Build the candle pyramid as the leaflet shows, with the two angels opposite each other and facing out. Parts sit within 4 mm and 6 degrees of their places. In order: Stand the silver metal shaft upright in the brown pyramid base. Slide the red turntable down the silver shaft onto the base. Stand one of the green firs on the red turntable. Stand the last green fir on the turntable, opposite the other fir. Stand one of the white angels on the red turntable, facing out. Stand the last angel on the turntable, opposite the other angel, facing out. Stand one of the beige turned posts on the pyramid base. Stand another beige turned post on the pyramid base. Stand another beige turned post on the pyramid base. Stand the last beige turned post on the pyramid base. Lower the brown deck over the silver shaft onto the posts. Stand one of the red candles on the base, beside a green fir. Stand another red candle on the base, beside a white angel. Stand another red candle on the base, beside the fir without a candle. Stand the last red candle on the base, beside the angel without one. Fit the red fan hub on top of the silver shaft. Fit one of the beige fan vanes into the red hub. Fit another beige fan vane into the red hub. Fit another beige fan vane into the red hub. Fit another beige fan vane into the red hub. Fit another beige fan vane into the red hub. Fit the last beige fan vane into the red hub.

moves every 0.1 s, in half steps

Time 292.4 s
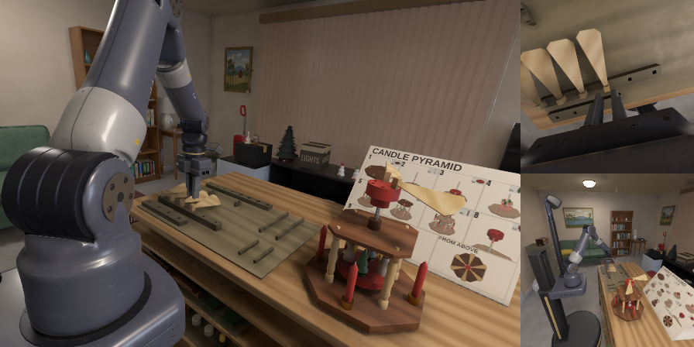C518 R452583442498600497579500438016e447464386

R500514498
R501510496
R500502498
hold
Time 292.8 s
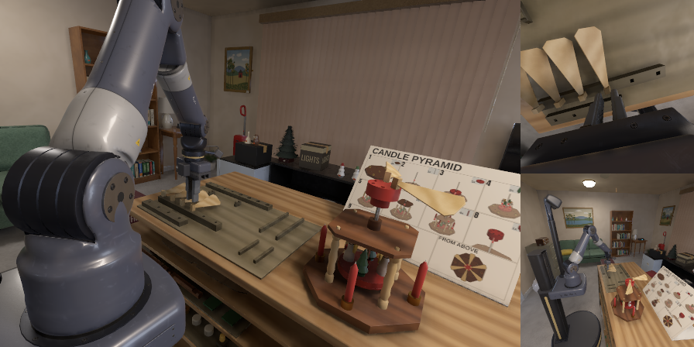C518 R452586442498600497579500438016e447465387

hold
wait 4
R503498496
R504498497
hold
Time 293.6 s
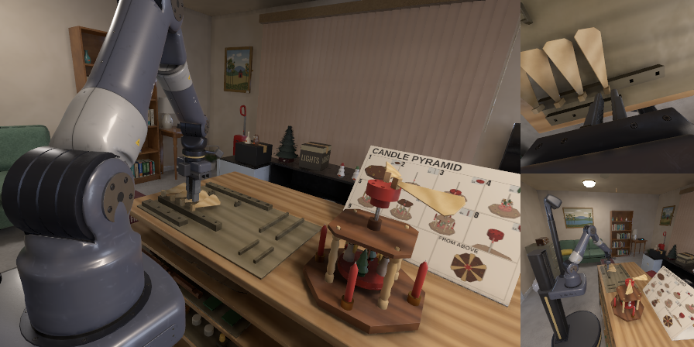C518 R452585442498600497579500438016e448465387

hold
hold
R500514498500500500510
R500526498
R500528498
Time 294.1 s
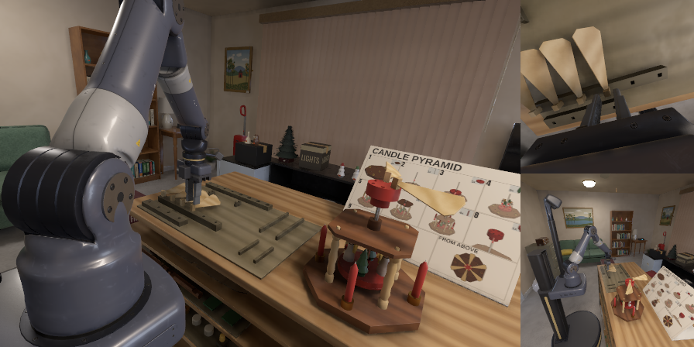C518 R452589442498600497579500438026e448466389

R501524496
R501520496
R500512498
R502506498
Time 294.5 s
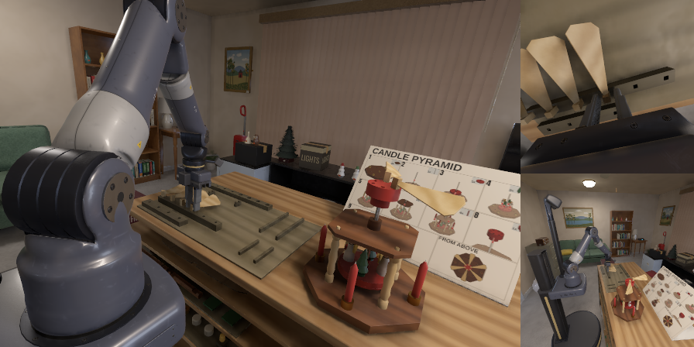C518 R452593442498600497579500438026e448469391

hold
R500498498
hold
R500498498
hold
R500498498500498500483
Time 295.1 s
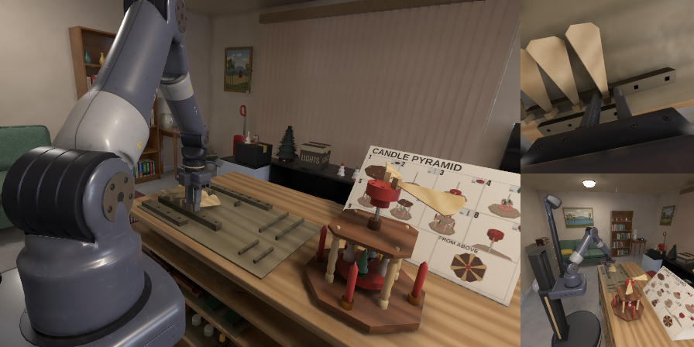C518 R452593442498600497579500438026e448469391

hold
hold
hold
hold
hold
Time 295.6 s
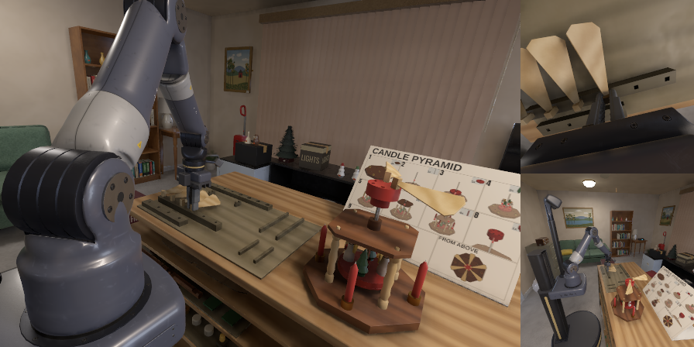C518 R452593442498600497579500439011e448469391

R503494496502502500500
R501486496504502499500
R501474496504500497500
R501464496
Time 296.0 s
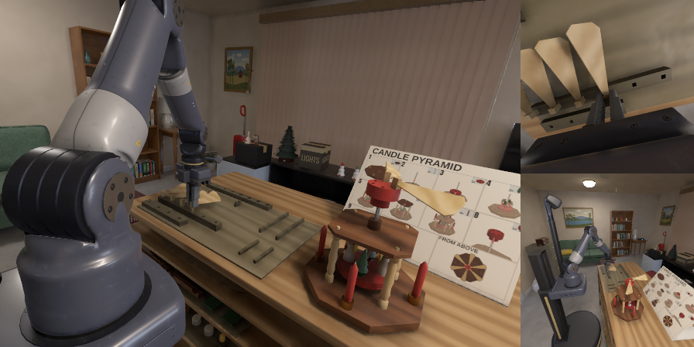C518 R452589442499600499579500439011e447467389

R503456496
R509448493
R527444481500494500500
R551442464500486500500
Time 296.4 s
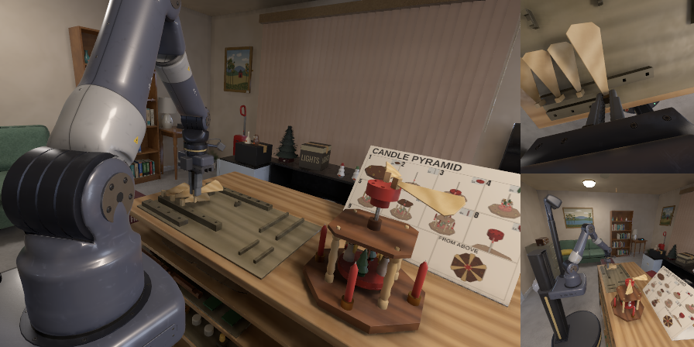C518 R456578439499600500581500441011e448461382

R564446456500476500500
R564456456500468500500
R560464460500466500500
R558468461500464500500
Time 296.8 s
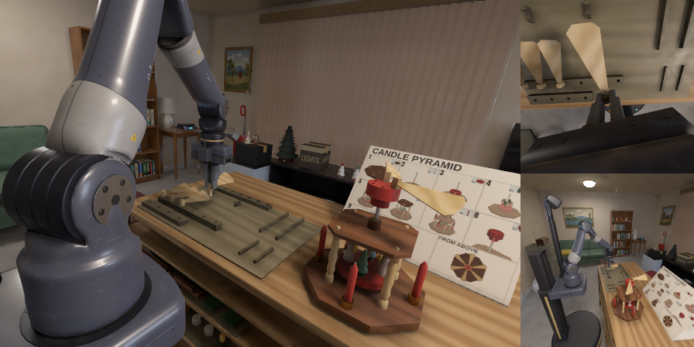C518 R469569430499600500592501462011e452455371

R558470461500462498500
R556472461500464498500
R556470461500464500500
R555470463500464500500
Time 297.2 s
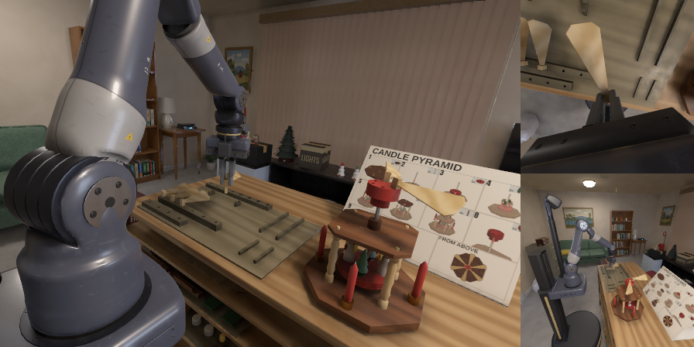C518 R482563422499600500599501489011e455452363

R555470463500464498500
R555470463500464498500
R558470461500462500500
R558470461500462500500
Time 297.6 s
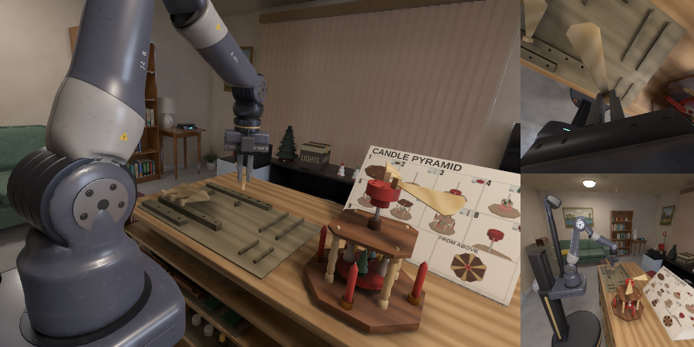C518 R494556414499600501599501517011e457450356

R556472461500464500500
R555472463500464500500
R557470463500462498500
R555470463500464498500
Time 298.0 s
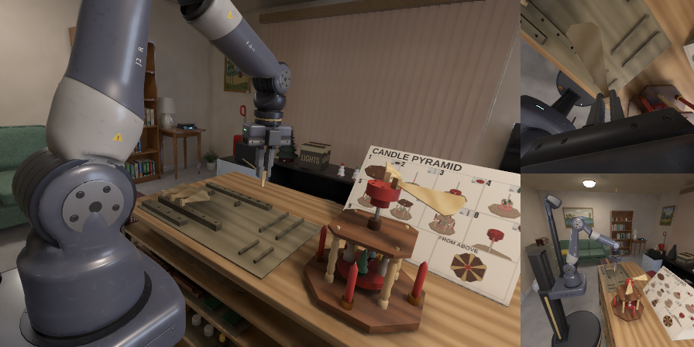C518 R506550406499600501590500544011e459449351

R556470461500464500500
R555470463498464500500
R555472463498464500500
R555470463500462500500
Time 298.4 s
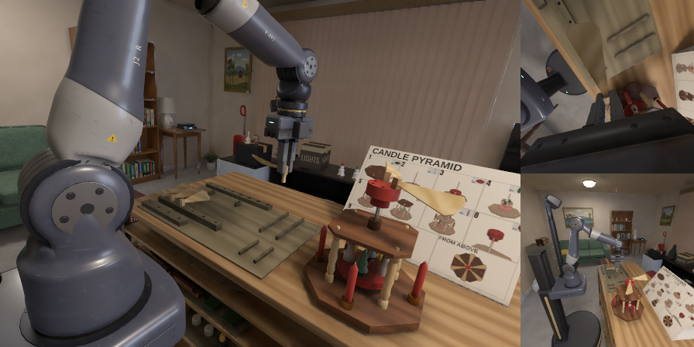C518 R518544398499600501575501567011e462449348

R555470463500462500500
R556472461500464500500
R556472461500464500500
R555470463500464500500
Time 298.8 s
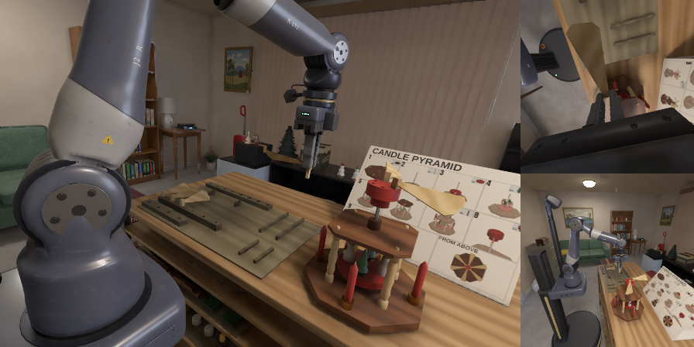C518 R531537390498600501553500585011e465449346

R553470463500464500500
R553472463500464500500
R556472461500462500500
R555472463500464500500
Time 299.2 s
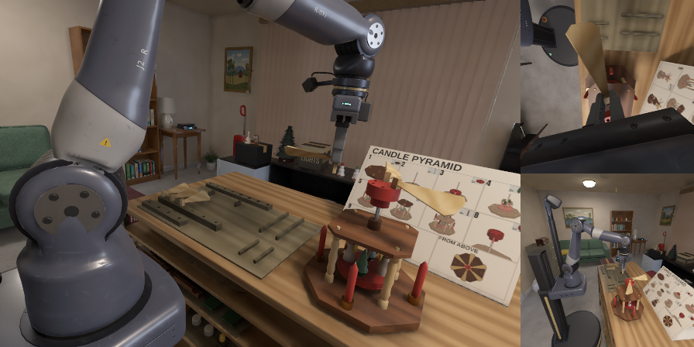C518 R543531382498600500527500596011e471451345

R558472461500466500500
R562476458498470500500
R560484460498476500500
R547494468500486500500
